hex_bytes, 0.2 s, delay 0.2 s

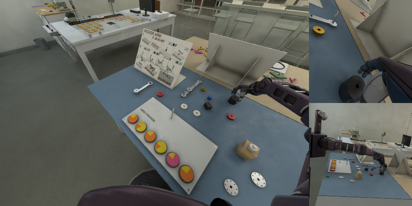R 496 467 426, 0 100 -1, 19 1 98, 57, tips 12 5 104, 20 75 105, 5 74 105, -8 33 55, -18 33 50. Base. Camera 512, 0 78 63, 100 0 0

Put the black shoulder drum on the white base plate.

7FE7FF80980080080077A8018178008007DE8008007D9800800800800800800800800800800
